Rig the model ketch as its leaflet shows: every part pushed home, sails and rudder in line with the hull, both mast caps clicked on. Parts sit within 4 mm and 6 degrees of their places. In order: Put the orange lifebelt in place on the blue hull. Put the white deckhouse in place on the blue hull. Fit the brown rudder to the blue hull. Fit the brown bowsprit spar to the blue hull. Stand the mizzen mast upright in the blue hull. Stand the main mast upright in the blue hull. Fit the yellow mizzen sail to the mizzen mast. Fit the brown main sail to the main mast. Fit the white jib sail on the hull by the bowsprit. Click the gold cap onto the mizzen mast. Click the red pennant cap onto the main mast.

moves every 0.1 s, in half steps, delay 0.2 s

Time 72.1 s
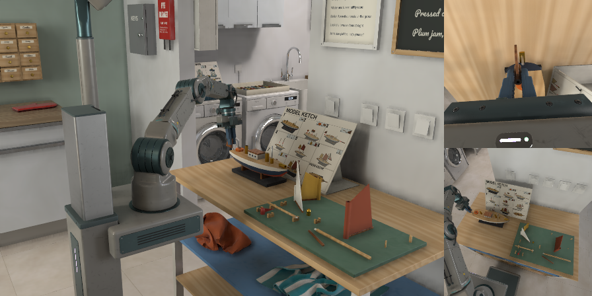C517 R514643747513598483581500558011e471572677

R509502505502498501500
R508502502
R504504501
R500506500
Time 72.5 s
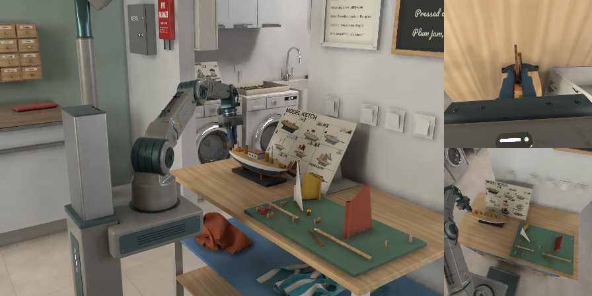C517 R515644748513598483581500559011e472573678

R500506500
R500508500
R500510500
R500512500
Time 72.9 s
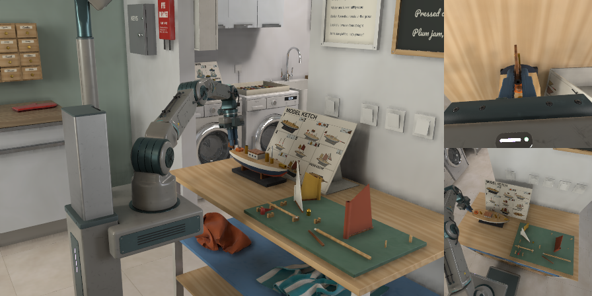C517 R516645748513598484581500559011e473574678

R500512500
R500512500
R500510500
R500510500
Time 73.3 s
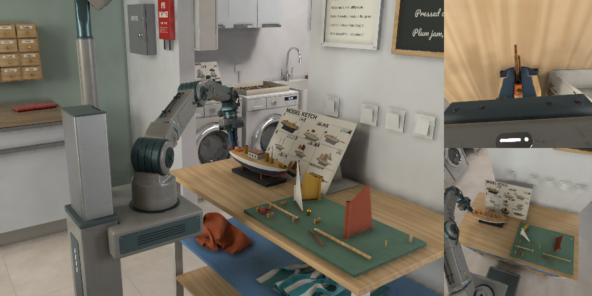C517 R516647748513598484581500559011e473575678

R500512500
R500514500
R500512500
R500510500
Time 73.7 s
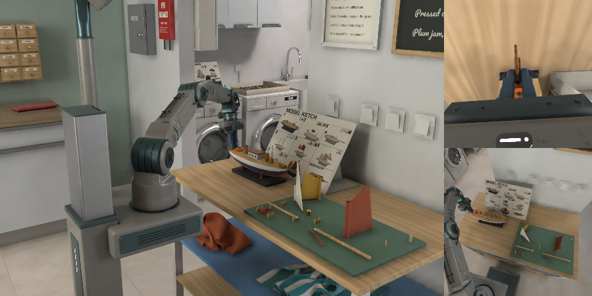C517 R516649748513598484581500559011e473575679

R500512500
R500512500
R500512500
R500508500
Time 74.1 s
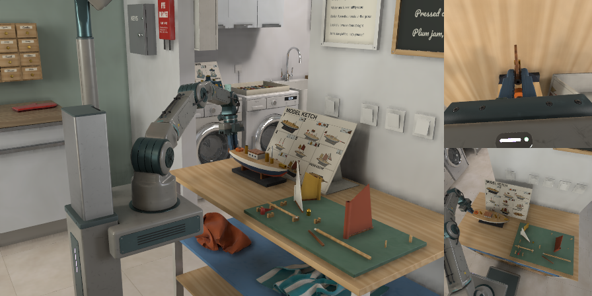C517 R516652748513598484581500559011e473576679

hold
hold
R500504500
R500502500500500500515
R500500500
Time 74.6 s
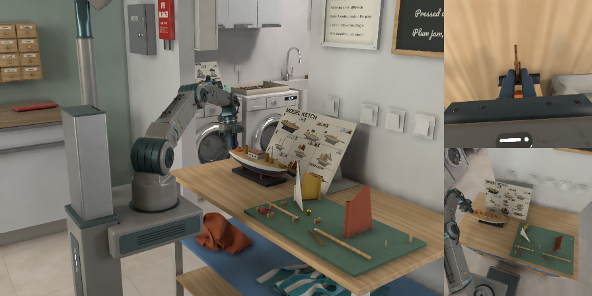C517 R516652748513598484581499559011e473576679

hold
hold
R502494501
R500470500
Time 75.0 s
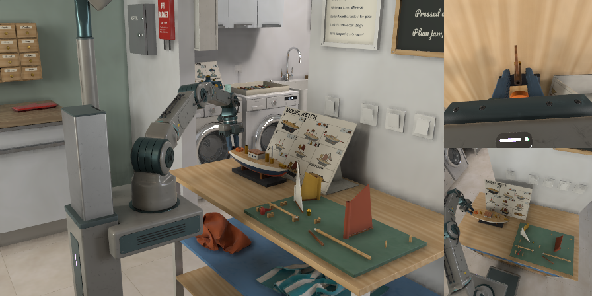C517 R515653748513598484581499559026e473576679

R501440496500502500500
R504410480500512500500
R513402458499526502500
R523420425501540502500
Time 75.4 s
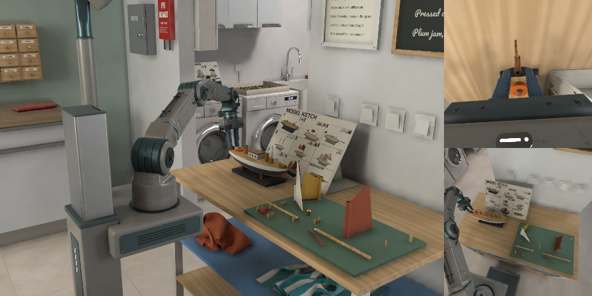C517 R516642747512598484582499557026e472571677

R529450398501548502505e492400443
R531480386502550501500
R531496390502550501500
R532508397502552501497
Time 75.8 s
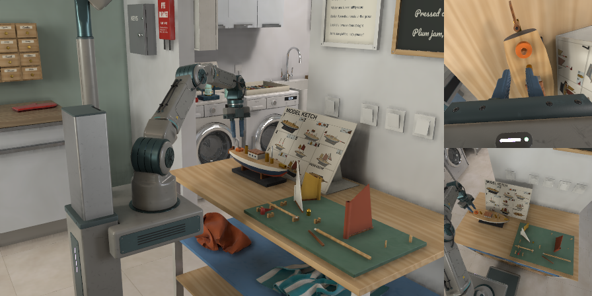C517 R521630729506598483596499529031e472553666

R532512401502552501500
R529512406502552501500
R527512410502552501500
R527512412502552499500
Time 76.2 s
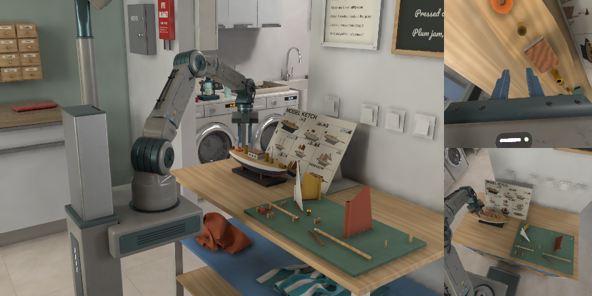C517 R527632711500599484600500497028e472544659

R526512414502550499500
R526510416502550499500e502480473
R527510418502552501500
R526512420502552499500
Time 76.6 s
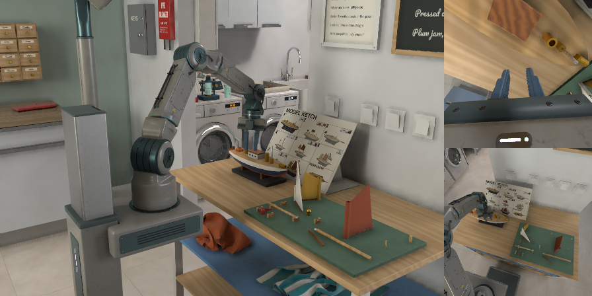C517 R533635691495599488591500458028e474537650

R526512420501552498500
R526512420501550498500
R526510422501550498500
R528510423502552499500
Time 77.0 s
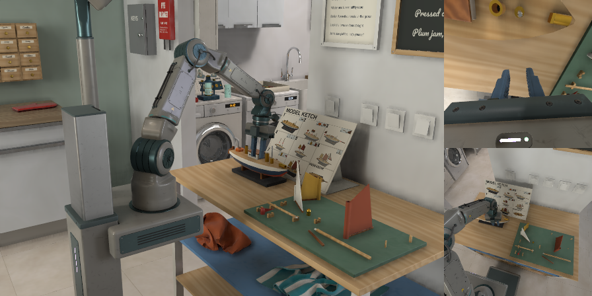C517 R537637676492599491573500431028e475534646

R526510422502552499500
R528510421501552496500
R526510422501550496500
R528512423501552498500e514500490
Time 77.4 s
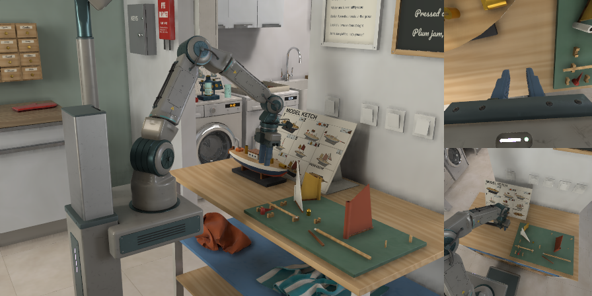C517 R543639658491600497539500408028e478532640

R528512423501552498500
R528512421499552498500
R527510418499550498500
R529512419499550498500
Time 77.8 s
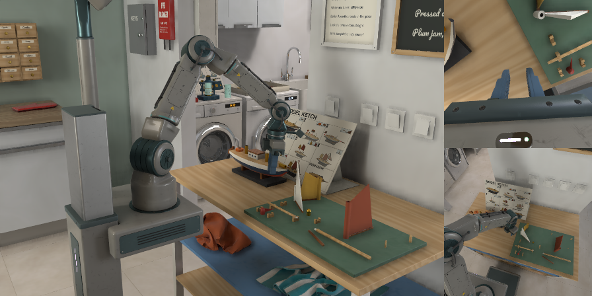C517 R548642645492600500508501400028e480532638

R529512419499552498500
R530512417499552498500
R531512413499552498500
R531512411499552498500e536516492
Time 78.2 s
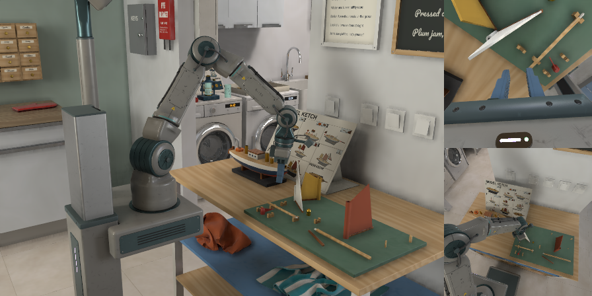C517 R554644628495600502472500404028e485532635

R531512411499552498500
R532512407499550498500
R534514404499550498500
R535514398497552497500
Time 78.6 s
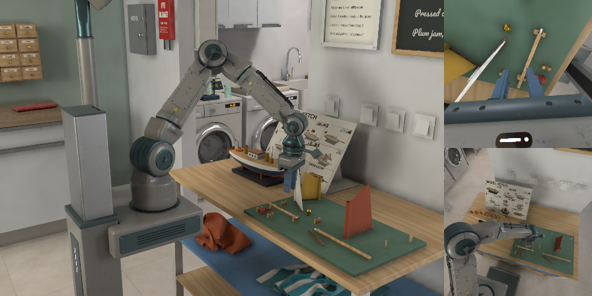C517 R561646607498600503436501423028e495536631

R538514397496552499500
R539514393496550499500
R537516392498546499500e560540468
R532514401499540498500
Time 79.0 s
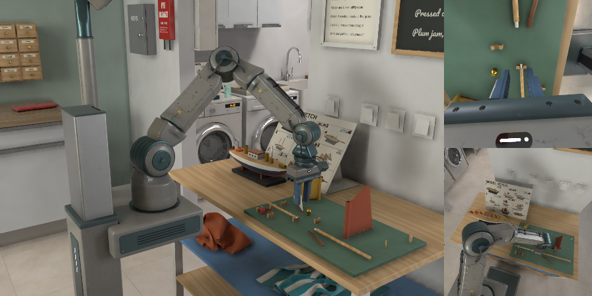C517 R567649589499600502415500447028e503541628

R528512415499532498500
R523508432498522499500
R518506447498512499500
R511504472
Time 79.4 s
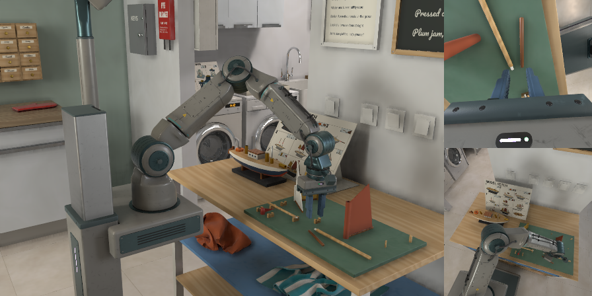C517 R573652570501600501404501471028e514548620

R503502490
R500500500500500500500
hold
hold
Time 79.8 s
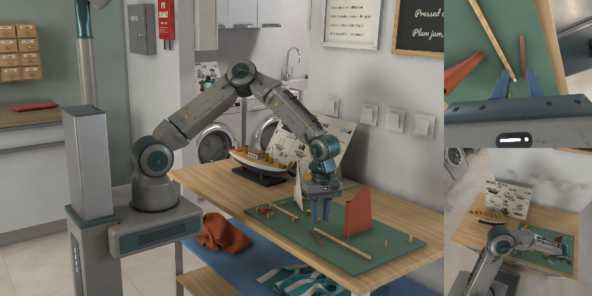C517 R575652564501600500404501474028e518551617

R495522496
R491544495498500499500
R490556493
R492550493
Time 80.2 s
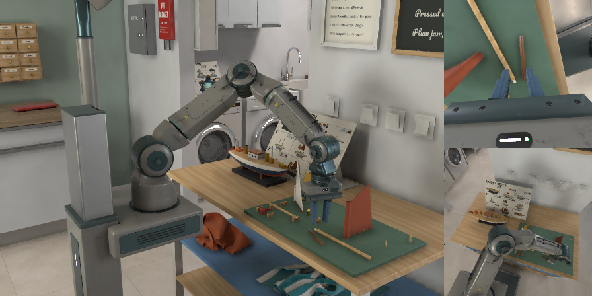C517 R574655564500600500404500474028e518551616

R492540493
R495530496498502499500
R496516499
hold
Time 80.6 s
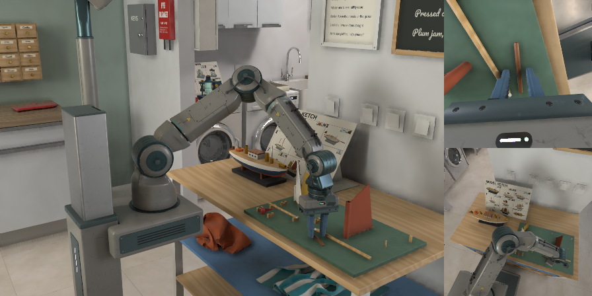C517 R573664562501600499403500474028e521555615

hold
hold
R500500500500500500472
Re503506505
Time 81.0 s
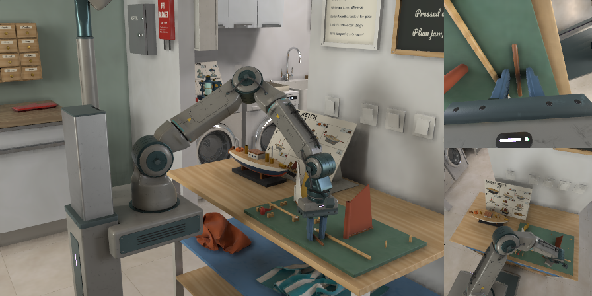C517 R572666562501600499403500475028e522556615

hold
hold
hold
hold
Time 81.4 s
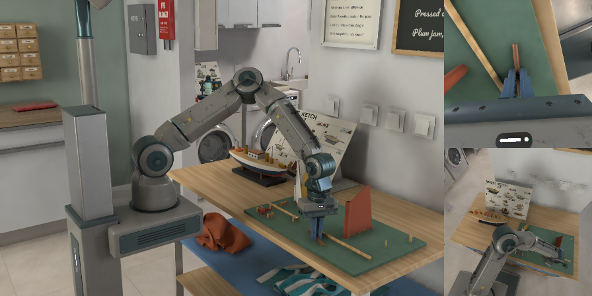C517 R572666562501600499403500475007e522557616

R502472501
R502444507
R510432535500498500500
R519442567499494502500
R528456592499492502500
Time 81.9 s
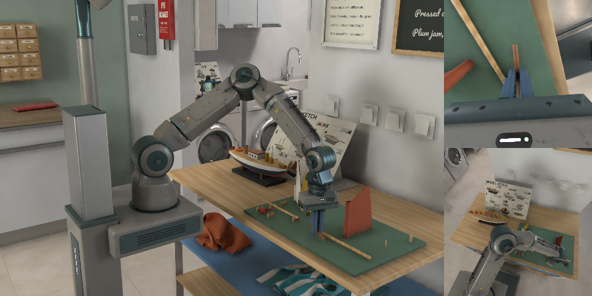C517 R572659563501600499403501475007e520554617

R528462599499492502500
R530464601500492500500e474500551
R530466601502490501500e477502547
R527466602502490501500
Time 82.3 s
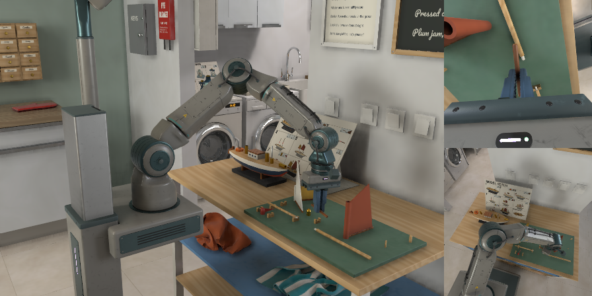C517 R578650581500600498405500470007e514550625

R523466603500490500500
R516466605500490500500
R512464606500488500500
R504462604500488500500
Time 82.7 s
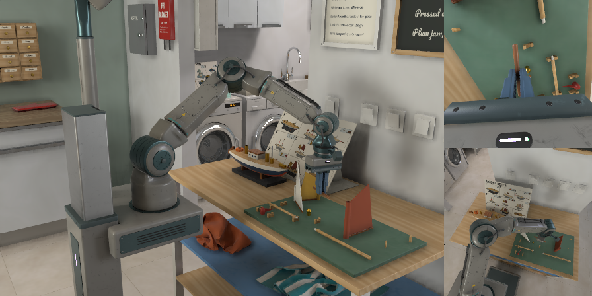C517 R584643602501600499407500463007e509550634

R496462603500488500500
R487464605500488500500
R480464605501488502500e462496534
R475464601499488502500
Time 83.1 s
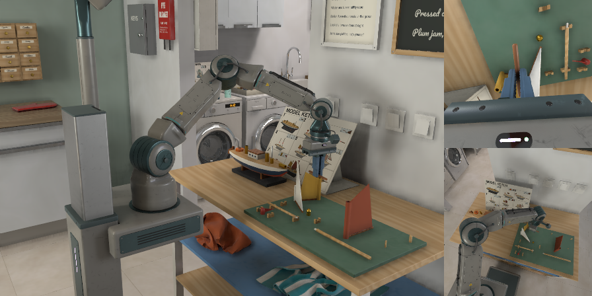C517 R584635624501600498410500456007e503549641

R469466601500490500500
R463478602500490500500
R461494599502490501500
R466526590499490502500
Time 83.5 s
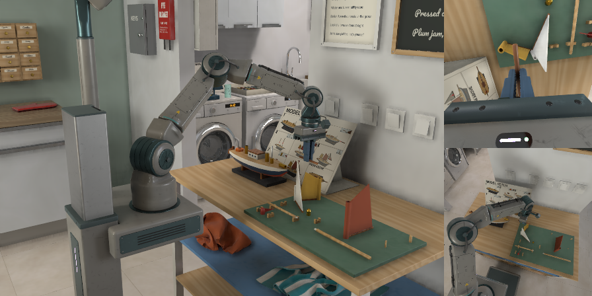C517 R579628645501600498414500449007e494547648

R471556575500492500500e484526539
R481574549500494500500e496532534
R488576526502496501500e505530525
R497566510
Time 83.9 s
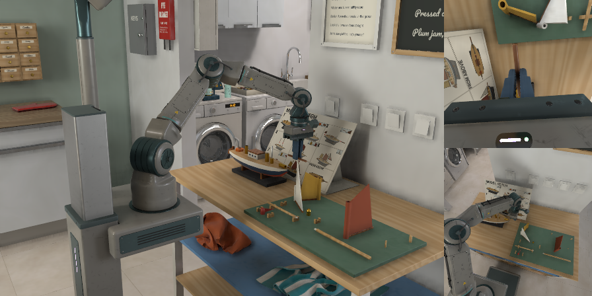C517 R572635662500600498417499444007e489549654

R499552502
R500530500
hold
hold
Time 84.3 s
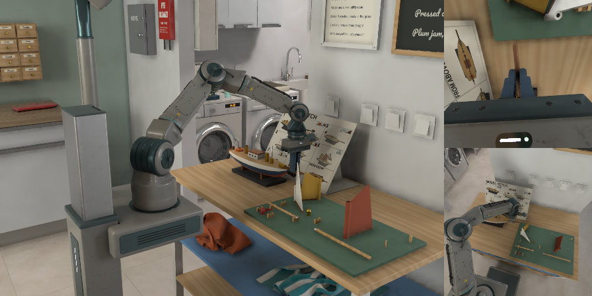C517 R571648664500600499418499442007e490555658

R500500500
R501498502
R501496504499500498500
R502496507
R500496506499500498500
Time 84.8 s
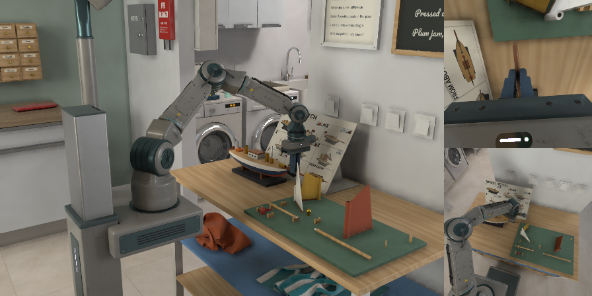C517 R572648664500600499418499442007e490555658

R500496506
R498498506
R496500507
R493500508
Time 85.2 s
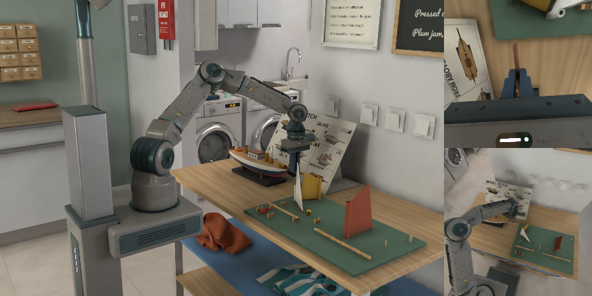C517 R572647666501600498418500442007e489555659

R493500508
R491500510
R493502510
R493502510
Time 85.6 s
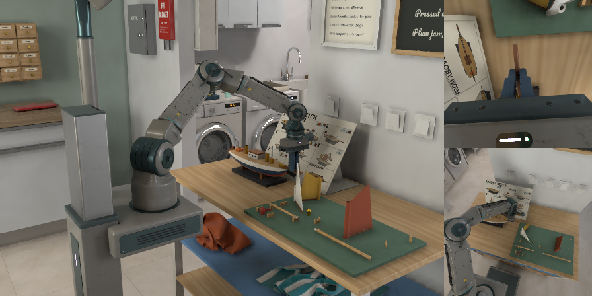C517 R571647667501600498418500443007e488555660

R493502510
R493502510
R493502510
R493502508
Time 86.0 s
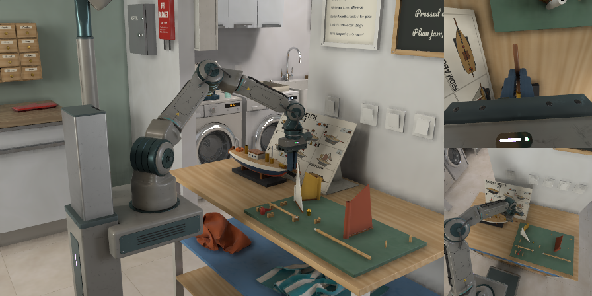C517 R569647669501600499418500443007e487555660

R491502510
R491502508
R494502506
hold
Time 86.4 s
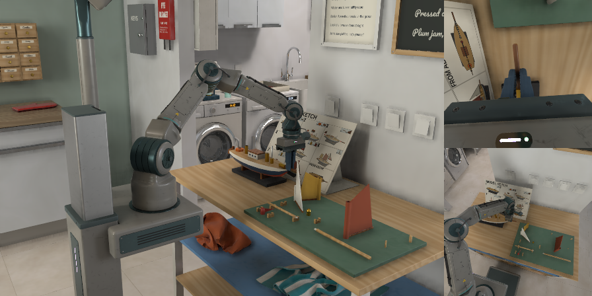C517 R568647671502600499418500443007e486555661

hold
R500500500500500500500
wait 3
R500500500500500500515
hold
hold
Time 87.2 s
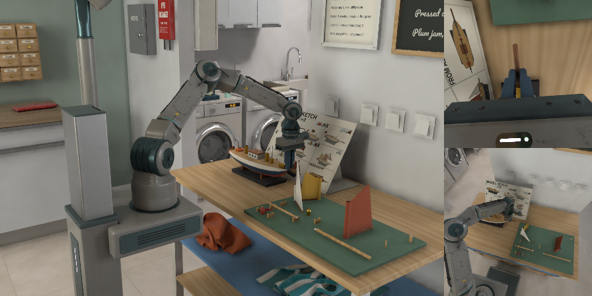C517 R568647672502600498418500443007e486555661

hold
R499490498
R497464497
R491452489500492500500
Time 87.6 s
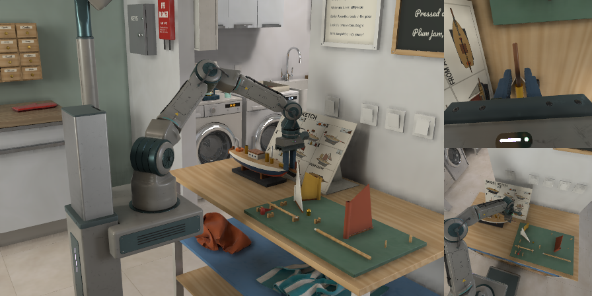C517 R568646672502600498418500443022e486554661

R485468474497478497500
R480492463495464496500
R481502461494458494500
R482502463494456494506
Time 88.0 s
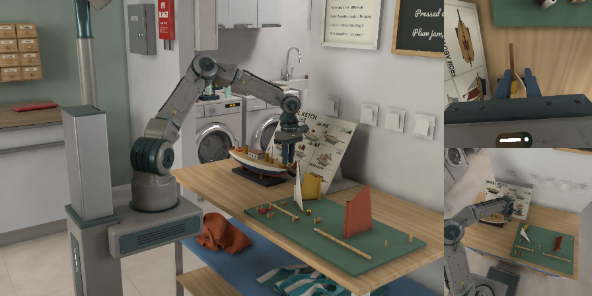C517 R565640668503600497424501435022e483550658

R483502466494456494500
R485504468494456492500
R486504471496456493500
R485504473496456493500
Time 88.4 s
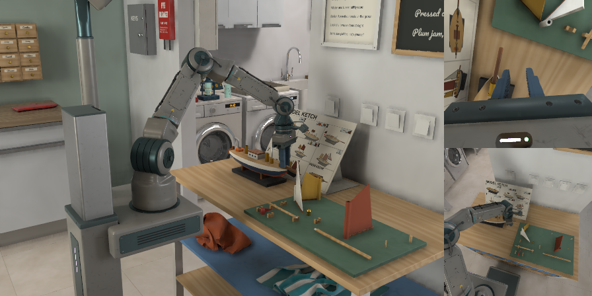C517 R562641661508599494447500415028e479543655

R489502474496458493500e486474477
R489502474499458491500e487474475
R487502475499456491500e491472468
R487504475499456491500
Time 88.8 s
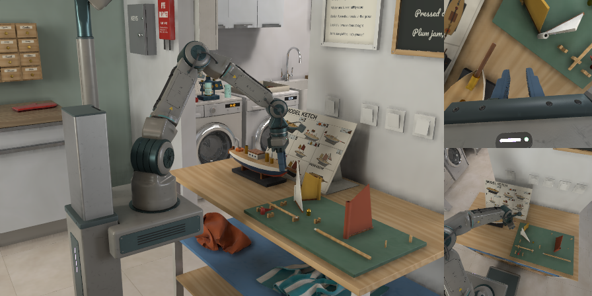C517 R559641655515599495475499403028e476537649

R488504478500458492500
R490502478500458492500
R492502477500458492500
R491502476500456492500
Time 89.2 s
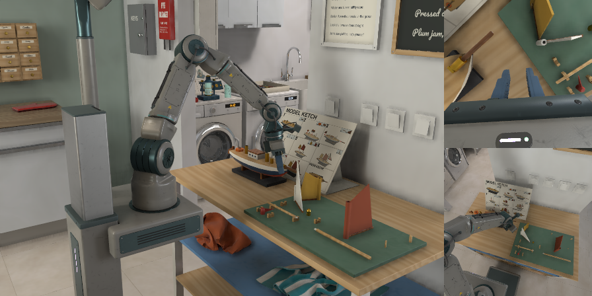C517 R557642651522598500505499400028e475532642

R490502478502456492500
R492502479504456493500
R494502479504458493500
R494502479505458491500
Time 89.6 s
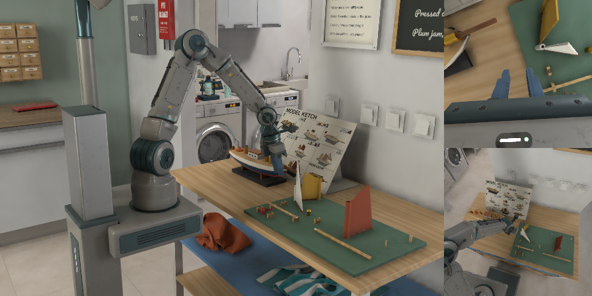C517 R555643646526596508535498407028e476526631

R494502479505456491500
R494502477504456493500
R496502478506456494500
R494502479506456494500
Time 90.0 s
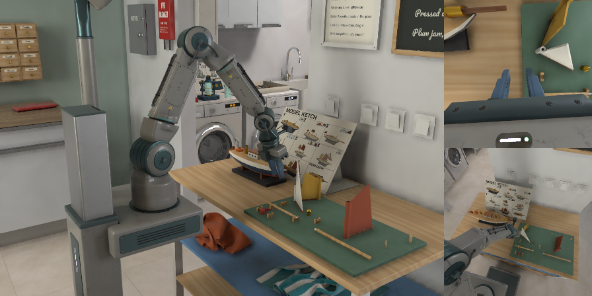C517 R554644642527594519562498421028e479523619

R494502477508456494500
R494502477507456496500
R496504478507456496500
R496504478507456496500
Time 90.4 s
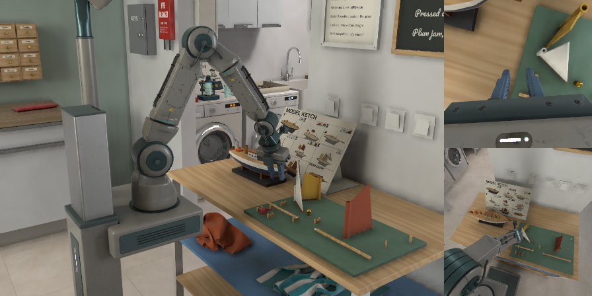C517 R552644636522592532584498446028e485522605

R497504476507456496500
R497504474509456499500
R497504474509456499500
R498504472509456499500
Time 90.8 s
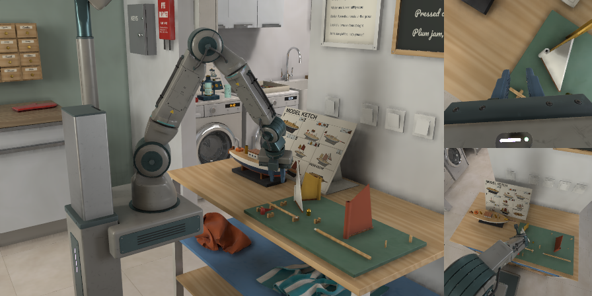C517 R551645632513590542597498474028e489524597

R498504472508456500500
R499504470508456500500
R499506470508458500500
R499506468508458500500
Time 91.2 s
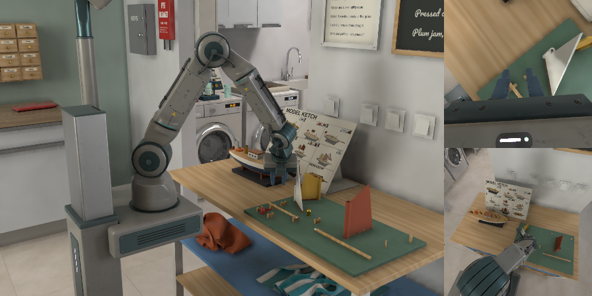C517 R551646626499587549600499505028e495527592

R502506465508458502500
R505506464507456504500e538530486
R505506462507456504500e539532489
R506506460507460504500
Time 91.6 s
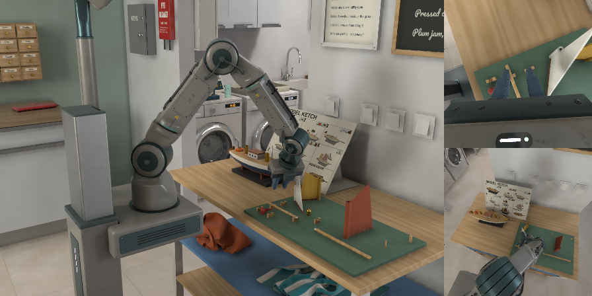C517 R551648619482585550594499534028e502532588

R509508457505470504500
R510508461504482501500
R506504479502492501500
hold
